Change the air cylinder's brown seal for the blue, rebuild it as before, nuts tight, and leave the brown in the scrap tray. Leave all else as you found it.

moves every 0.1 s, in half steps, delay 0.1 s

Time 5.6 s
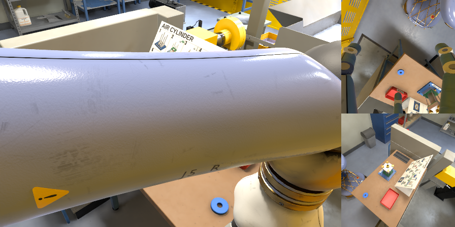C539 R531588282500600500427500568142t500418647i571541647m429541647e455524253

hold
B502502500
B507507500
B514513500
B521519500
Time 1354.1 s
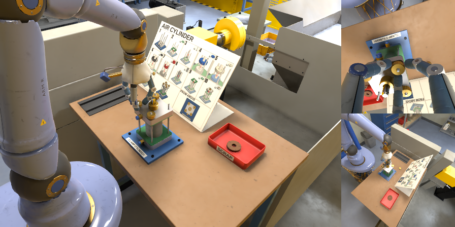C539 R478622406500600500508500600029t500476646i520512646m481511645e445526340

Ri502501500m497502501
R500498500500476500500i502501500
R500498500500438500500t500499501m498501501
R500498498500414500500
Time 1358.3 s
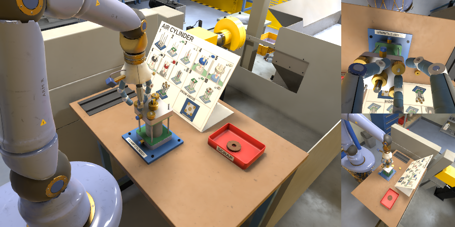C539 R478622406500600500452501588034t500475647i522512646m479512646e445526340

R500500500500420500500i500501500
R500498500500454500500
Rm499500500
R500500500500498500500
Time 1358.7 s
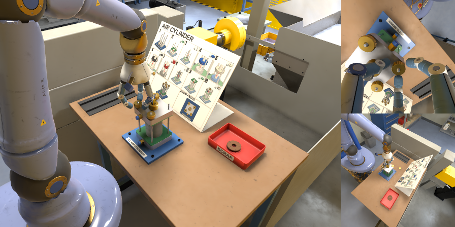C539 R478622406500600500418500557035t500475647i522513647m478513646e445526340

hold
hold
Rt500503500i497498500m502499500
Rt500505500i496497500m504498500
Rt500505500i496497500
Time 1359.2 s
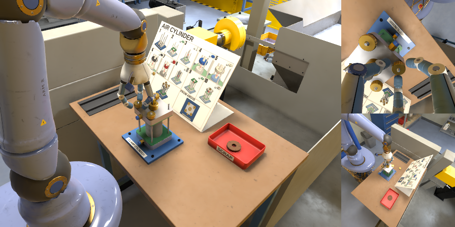C539 R478622406500600500417500556031t500477647i520512647m479512646e445526340

Rt500504500i496498500m504498500
Rt500504499i495497498m504497499
Rt500512494i484491491m514491492
R500500500500508500500m514492492
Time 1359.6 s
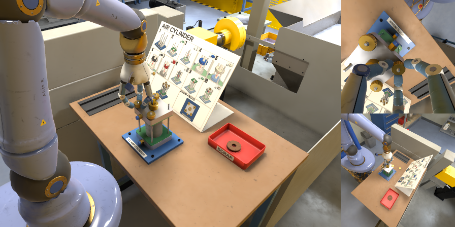C539 R478622406500600500417500556022t500481646i517510646m484509645e445526340

R500498500500542500500t500508496i488493494m508495495
R500496498500576500500t500509496i486491493m510494495
R500498498500592500500t500513493i482489489m514491491
R500498498500594500500t500516491i478487486m518489488
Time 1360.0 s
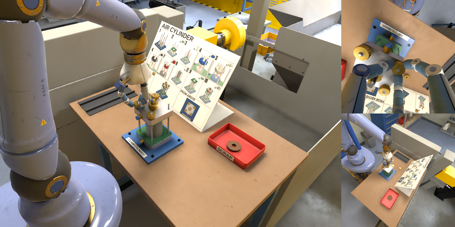C539 R478622406500600500454501589021t500482646i517510646m485509645e445526340

R500498498500592500500t500518490i476486484m521488486
R500498500500580500500t500521488i473483480m524486483
R500498500500548500500t500522488i471482479m526485482
Rt500523487i471481478m526485481
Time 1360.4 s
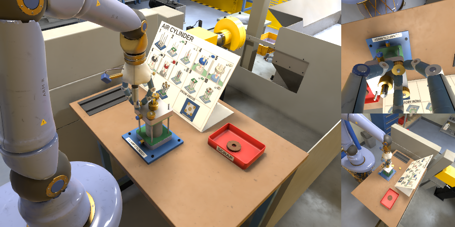C539 R478622406500600499507501600020t500482645i516510645m485509644e445526340

Rt500520489i474483482m523487485
Rt500515492i480486487m517490490
hold
hold
R500496500t500516492
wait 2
Rt500512495i485490492m513493493
Rt500503498i495497498m504498498
Rt500499500i501500500m499500500
Rt500499500i501501500m499501500
Rt500499500i501501500m499501500
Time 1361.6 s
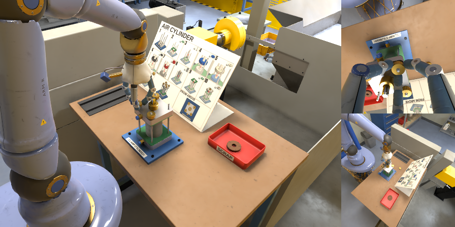C539 R478622406500600499508501600025t500480646i518511646m483510645e445526340

Rt500498499i501501499m498501499
Rt500498499i502501499
Rt500498500
R500500498500492500500t500498501i502501501m498501501
R500498498500458500500t500497501i502501501m497502502
R500498500500424500500m497502502
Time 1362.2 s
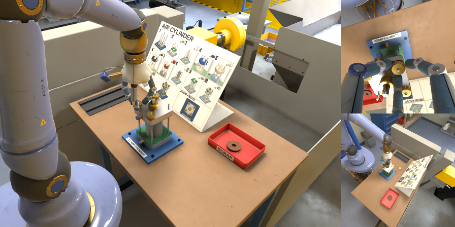C539 R478622406500600499501501600030t500477646i521512646m481511645e445526340

R500500502500410500500m497502501
R500500502500406500500m498501501
R500498500500408500500i501500500
R500498500500420500500t500499500
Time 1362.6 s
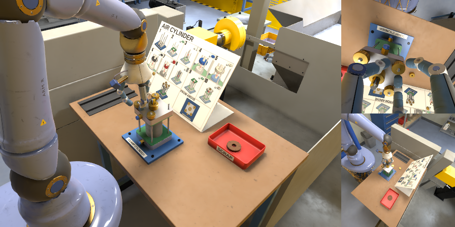C539 R478622406500600500437500578034t500475646i521513646m478513646e445526340

R500500500500452500500
hold
hold
hold
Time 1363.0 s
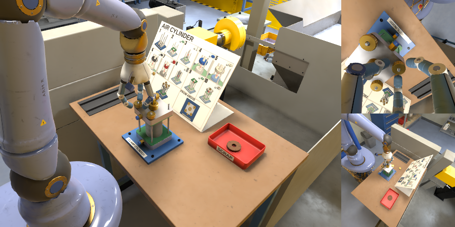C539 R478622406500600500417500556036t500474646i522513646m477513647e445526340

hold
hold
R500502500
hold
R500500500
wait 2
Rt500502500i498499500m503498500
Rt500504500i496498500m505498500
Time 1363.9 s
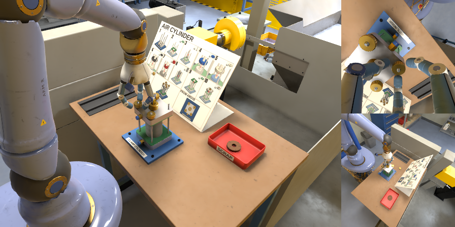C539 R478622406500600500418500557035t500474646i522513646m478513647e445526340

Rm505498500
Rt500504501i496498501m504498500
Rt500502500i499499500m501499499
Rt500510496i487492494m514492493
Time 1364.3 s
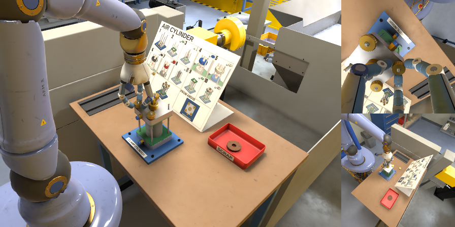C539 R478622406500600500418500557026t500479647i518511647m483510647e445526340

R500500500500508500500t500520489i475485483m526485483
R500500500500542500500t500514493i480489488m520488488
R500498500500576500500t500515493i479489488m520488488
R500498498500590500500t500517491i476488485m522485485
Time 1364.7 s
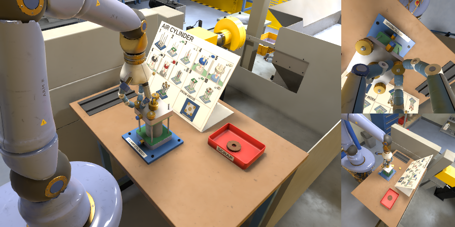C539 R478622406500600500438500579020t500481645i517508646m486510645e445526340

R500498498500594500500t500520489i473486482m525483482
R500496500500594500500i474487482
R500496500500582500500i474487483
R500496500500546500500m524483482
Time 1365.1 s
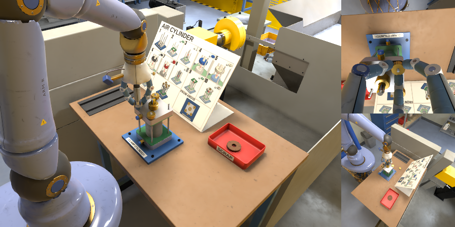C539 R478622406500600499502501600020t500481645i516508645m486509645e445526340

R500496500502514500500
hold
R500496500500500500500
Rt500519490i475488484m524483483
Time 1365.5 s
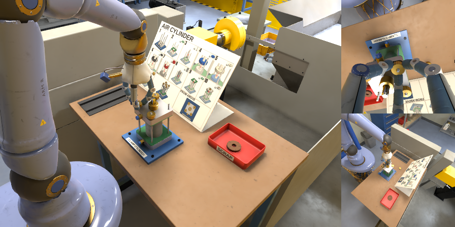C539 R478622406500600500508500600020t500481645i516508645m485509645e445526340

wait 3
R500494500
hold
hold
Rt500514493i482492490m517488489
Rt500504499i494498498m505496498
Rt500499500i501500500m499500500
Rt500499500i501501500m499501500
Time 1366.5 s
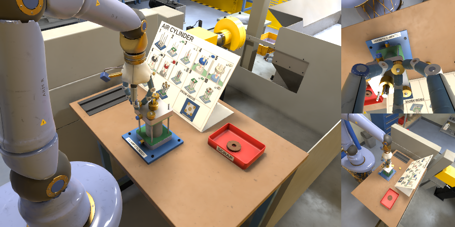C539 R478622406500600500508500600022t500480646i517509646m485509646e445526340

Rt500499499i501501499m499501499
Rt500498499i501501499m499501499
Rt500497500i502501500m498501500
Rt500498500i502501500m498501500
R500500498500492500500i503502500m496502500
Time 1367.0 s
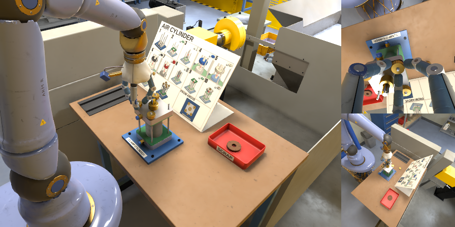C539 R478621406500600500508500600028t500477646i519510646m482511646e445526340

R500500498500458500500t500499501i503502501m496502501
R500500500500424500500t500498501i502502501m497501501
R500500500500410500500
R500500500500406500500m499500500
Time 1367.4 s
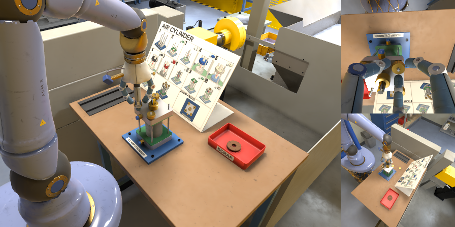C539 R478621406500600500469500595034t500475646i522512646m478513646e445526339

R500500500500408500500
R500498500500420500500
R500498500500452500500
hold
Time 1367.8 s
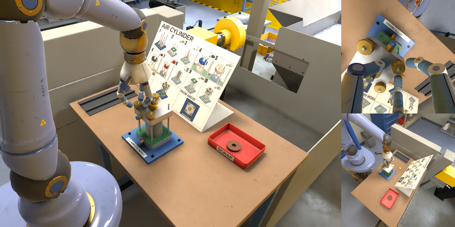C539 R478621406500600500419500559035t500474646i522512646m478513646e445526339

hold
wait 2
R500500500
R500502500
hold
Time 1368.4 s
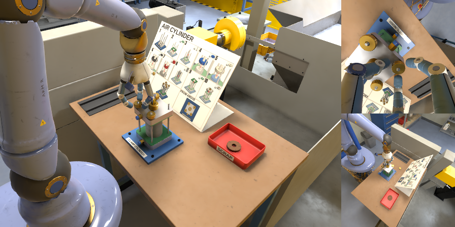C539 R478621406500600500418500557035t500474646i522512646m478513646e445526339

hold
Rt500499500i501501500
R500500500t500497500i503502500m497502500
Rt500497500i503502500
hold
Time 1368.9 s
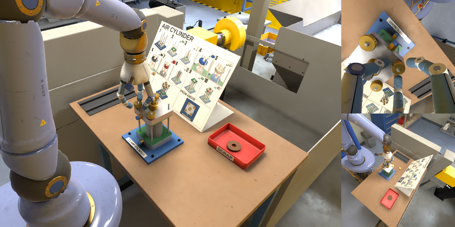C539 R478622406500600500418500557040t500472646i524514646m476514646e445526340

hold
R500492500
R500480500
R500470502
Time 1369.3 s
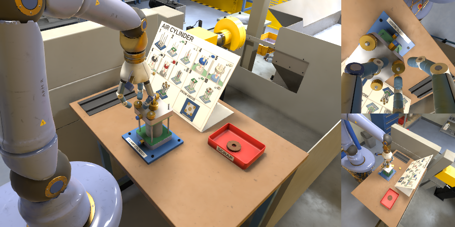C539 R478620406500600500418500557042t500471647i525514647m475515646e445526339

R498464500
R499460506
R501456514
R503466528500506500500
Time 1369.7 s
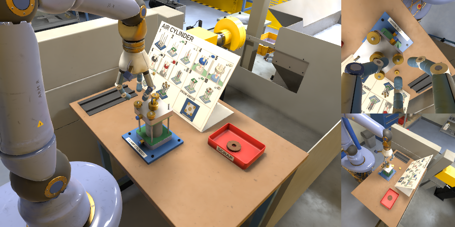C539 R478611408500600500418500557042t500471647i525514647m475515646e444525337

R505482547500516500500
R508494559500524500500
R509500565500526500500
R507504565500528500500
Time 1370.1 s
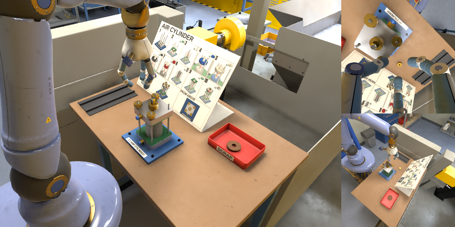C539 R480608420500600500428500569042t500471647i525514646m475515646e449528347

R507506567500528500500
R507506569502528500500
R506506571502530500500
R507518565502530500500
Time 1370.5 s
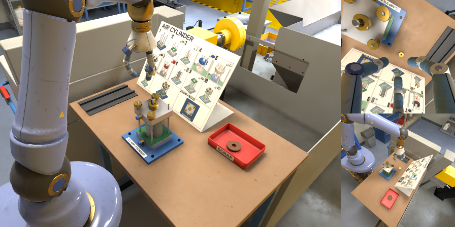C539 R481610435500600499445501583042t500471647i525514646m475515646e455533360

R506534559502528500500
R503550543502528498500
R501562524502530498500
R501568508502528500500
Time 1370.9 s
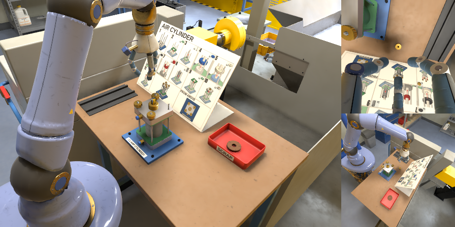C539 R482620445500600499465501594042t500471646i525514646m475515646e458539370

R502566500502526500500
R504564500502526500500
R504560500500526500500
R502556500500518500500
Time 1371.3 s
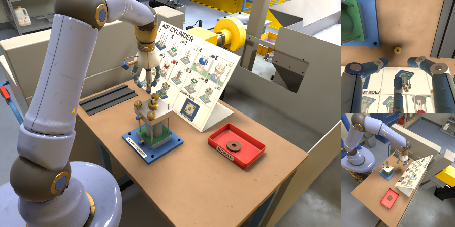C539 R483635445500600499484500599042t500471647i525514646m475515646e459542374

R500552498
R498548496
R496542498
R498536500
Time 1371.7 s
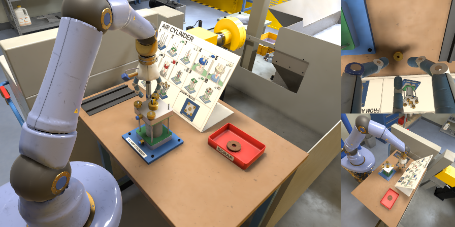C539 R482646445499600500487500599042t500471647i525514646m475515646e460545377

R498528500
R500518500
hold
R500500500
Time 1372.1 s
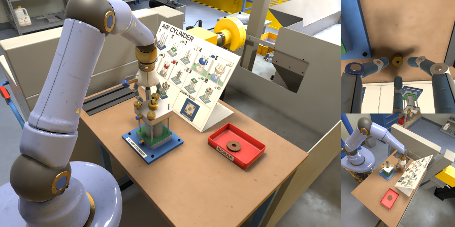C539 R482650445500600500487500599042t500471647i525514646m475515646e461546378

hold
hold
R500502500
R500506498
R500510498
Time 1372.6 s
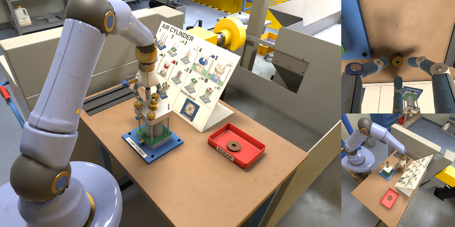C539 R482651445500600500487500599042t500471647i525514646m475515646e461546378

R500512498
R500512498
R500512498
R500510498
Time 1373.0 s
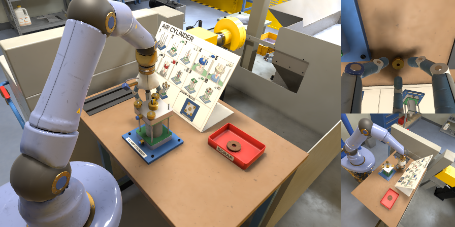C539 R482653444500600500487500599042t500471647i525514646m475515646e461547379

R500510498
R498510500
R498512500
R500512500
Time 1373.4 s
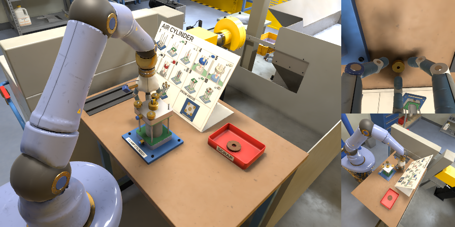C539 R482656444500600500487500599042t500471647i525514646m475515646e462548380

R500510500
R500508500
R500504500
hold
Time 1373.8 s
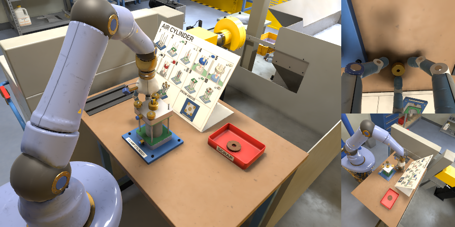C539 R482658444500600500487500599042t500471647i525514646m475515646e462549381

hold
R500500500t500505500i496498500m504497500
Rm509495500
Rt500505500i496498500m505497500
Rt500505500i496497500m504498500
Rt500505500i496497500m503498500
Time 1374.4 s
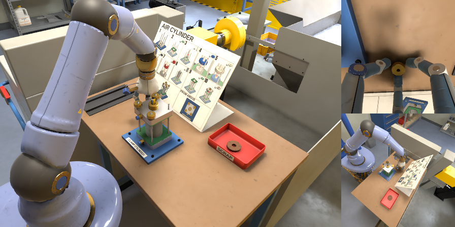C539 R482658444500600500487500599031t500477646i521512647m481511647e462549381

Ri496497500
Rt500508497i489494495m512493495
Rt500515492i481489489m520488488
Rt500512494i485492492m517490491
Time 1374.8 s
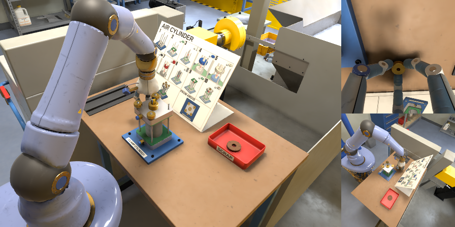C539 R482658444500600500487500599022t500481646i517509646m484509646e462549381

Rt500510496i487493494m514492493
hold
Ri487493493m514491492
Ri487494493
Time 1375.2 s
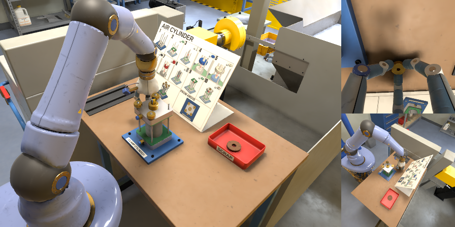C539 R482658444500600500487500599021t500482646i517509646m484509646e462549381

Rt500509496i488494494m513492493
Ri489495495m512493494
R500494500
R502484500
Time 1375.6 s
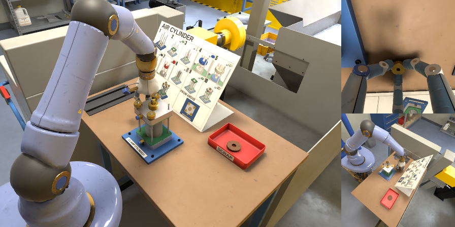C539 R482658444500600500487500599021t500482646i516509646m484509646e462549381

R502474500
R502468500
R500462498
R500456496
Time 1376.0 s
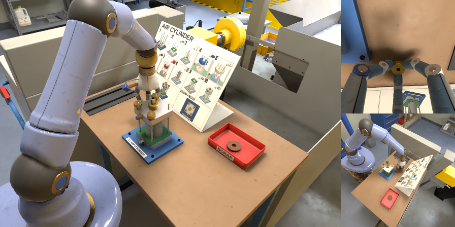C539 R482652444500600500487500599021t500482646i516509646m484509646e461546378

R500452496
R500450500
R502444502
R502438500
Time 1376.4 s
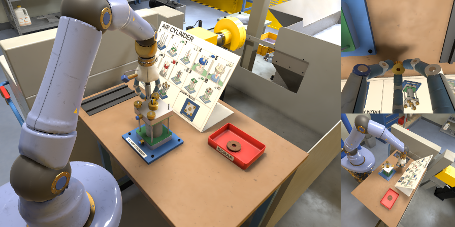C539 R482641444500600500487500599021t500482646i516509646m484509646e459542374

R502438500500502500500
R502438502
R500436502
R498434502
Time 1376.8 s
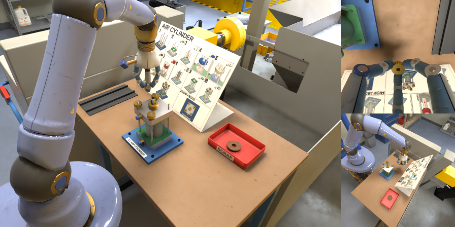C539 R483627444500600500488500599021t500482646i516509646m484509646e458539370

R501434494500502500500
R508436485500506500500
R517446470500508500500
R525464452498508500500
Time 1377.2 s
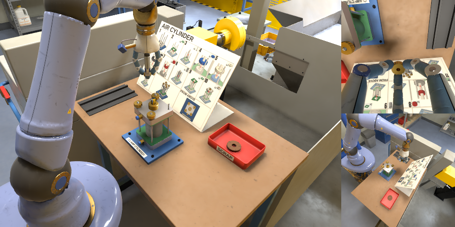C539 R484613442500600501491499600021t500482646i516509646m484509646e456536365

R530482443498510500500
R530494441500510500500
R530498441500508500500m512492494
R531498439498508500500
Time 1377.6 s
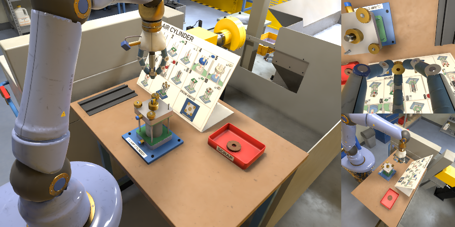C539 R490609430500600501498499600021t500482646i516509646m484509646e455532356

R530498441498508500500
R524500444498506500500
R522500448498506500500
R525498452500508500500
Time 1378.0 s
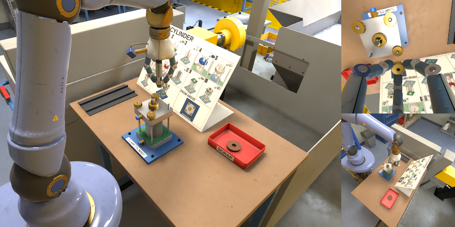C539 R496609417500600500503500600021t500482646i516509646m484509646e453529349

R527498455500506500500
R525502456498504500500
R520508464
R513518473i490495496
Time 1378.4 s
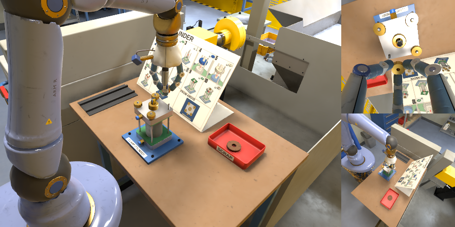C539 R501610407500600500507500600021t500482646i516509646m484509646e452528345

R508526483
R503526492
R500520498
R500510500t500508496i491495495m511493494
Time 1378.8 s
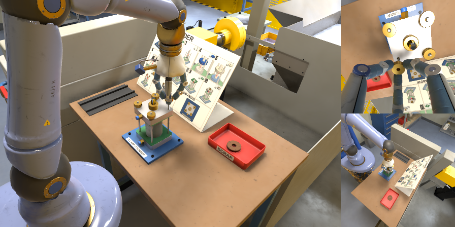C539 R503615404500600500507500600021t500482646i517509646m484509646e453528345

hold
Rt500507497i491496496m510493495
Rt500509496i490495495m512492493
Rt500512494i486493493m515490491
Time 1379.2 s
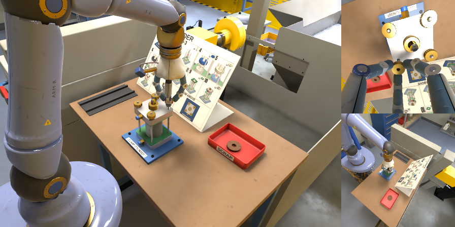C539 R503616404500600500507500600021t500482646i517509646m484509646e453528345

R500500502
R500502502m516491491
R500504502t500512494i485492492m517490490
R500504500t500513494i483491491m518489489
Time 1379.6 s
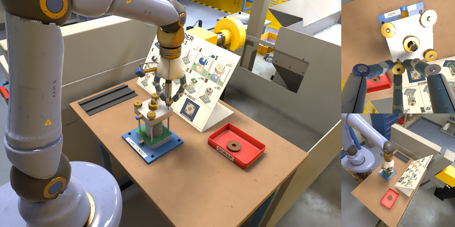C539 R503616404500600500507500600021t500482645i517509646m484509646e453528345

R500504498
R500504498
R500504498
R500506500
